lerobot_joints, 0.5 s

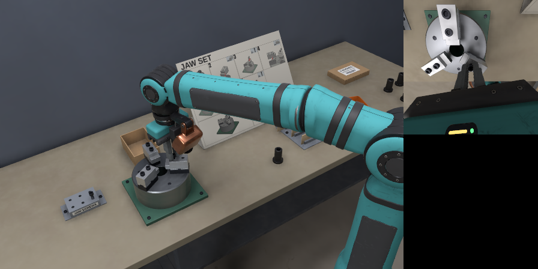R joints -10 -7 103 0 84 -165, 580 90 149, 0 -1 -100, -9 -100 1, 13. Camera -68 611 858, 56 -55 -62, -74 -67 -7
{"j1.pos": -10.0, "j2.pos": -6.8, "j3.pos": 102.7, "j4.pos": -0.3, "j5.pos": 84.1, "j6.pos": -164.6, "grip.pos": 11}

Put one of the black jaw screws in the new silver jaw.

{"j1.pos": -9.9, "j2.pos": -6.7, "j3.pos": 103.0, "j4.pos": 0.1, "j5.pos": 83.6, "j6.pos": -142.3, "grip.pos": 0}
